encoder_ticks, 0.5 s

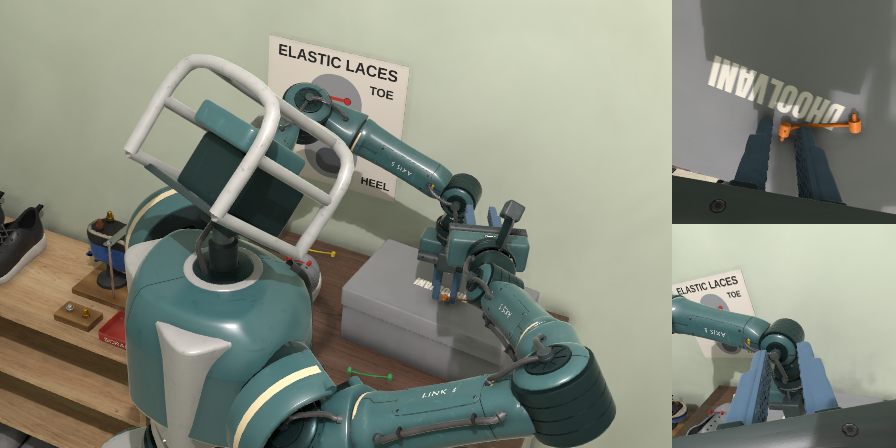R joints 136 41 -126 125 -33 -18 -27, 454 18 398, 51 86 -5, 86 -51 0, 24. L joints 114 26 -125 86 -65 70 91, 518 151 135, 0 0 -100, 68 -73 0, 21. Torso joints 406. Base. Camera -315 -885 1113, 42 73 -54, 89 -46 7
3597,2516,618,3471,1669,1840,1735,24,3349,2347,626,3022,1310,2843,3083,21,406,0,0,2048

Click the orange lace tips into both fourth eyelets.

3597,2516,618,3471,1669,1840,1735,24,3347,2349,625,3022,1309,2841,3082,15,406,0,0,2048
